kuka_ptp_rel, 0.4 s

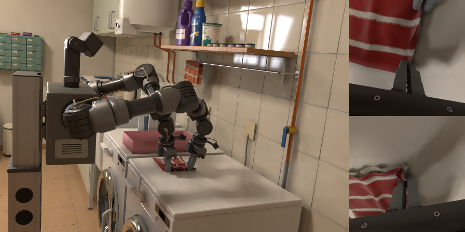R joints 107 2 -124 71 -61 40 -21, 573 -65 865, -19 11 -97, 2 -99 -12, 5. L joints 115 -19 -118 90 -64 16 19, 469 -67 865, 17 12 -98, 2 -99 -12, 4. Torso joints 635. Base. Camera -46 -1429 1375, 35 92 -18, 94 -34 8

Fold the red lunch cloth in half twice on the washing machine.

R: PTP_REL {A1 0.53, A2 -0.68, A3 -0.21, A4 -0.36, A5 -0.85, A6 0.60, A7 0.33}
R: GRIP(0.0)
L: PTP_REL {A1 0.32, A2 1.16, A3 0.73, A4 1.19, A5 0.31, A6 -0.32, A7 0.37}
L: GRIP(5.3)
